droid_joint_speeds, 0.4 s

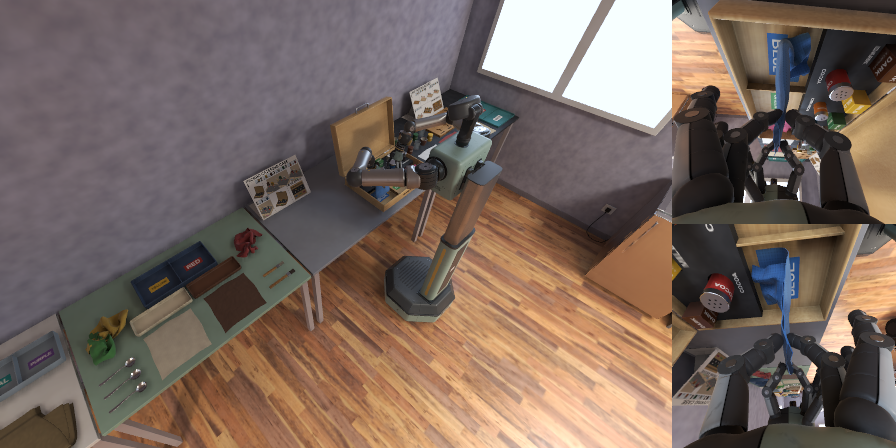R joints 77 39 -92 103 -59 1 -30, 505 -52 221, 0 46 -89, -100 0 0, 1, tips 0 -10 144, 23 78 145, 0 8 146, -23 78 145. L joints 77 41 -92 103 -58 1 -31, 506 68 219, 0 -46 -89, 100 1 0, 0, tips 0 11 144, 23 -78 145, 0 -7 146, -23 -77 145. Torso joints 892. Base. Camera -514 1333 1618, 49 -43 -76, -66 -75 -1

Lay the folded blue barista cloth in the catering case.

[-0.08, 0.05, -0.11, 0.15, 0.14, -0.14, 0.03, 1.00, 0.000, 0.000, 0.000, 0.000, 0.000, 0.000, 0.000, 0.000, 0.000, 0.000, 0.000, 0.000, -0.08, 0.07, -0.10, 0.16, 0.13, -0.14, 0.03, 1.00, 0.000, 0.000, 0.000, 0.000, 0.000, 0.000, 0.000, 0.000, 0.000, 0.000, 0.000, 0.000, 0.000, 0.000, 0.000, 0.000]
